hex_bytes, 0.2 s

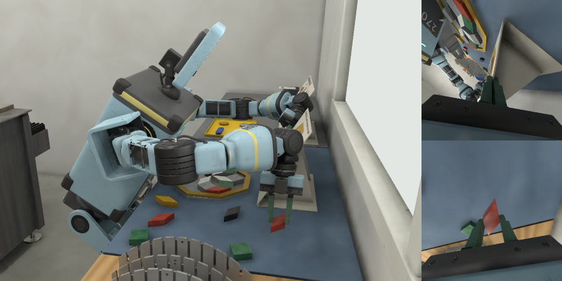R 188 534 922, -6 97 -24, 97 -1 -26, 33. L 291 473 1407, -44 50 -75, 85 50 -17, 3. Base. Camera 1464, 0 32 95, 100 -1 0

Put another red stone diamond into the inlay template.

7FD60A80B8827F49C9FFF74580C904800800800FEF800800800
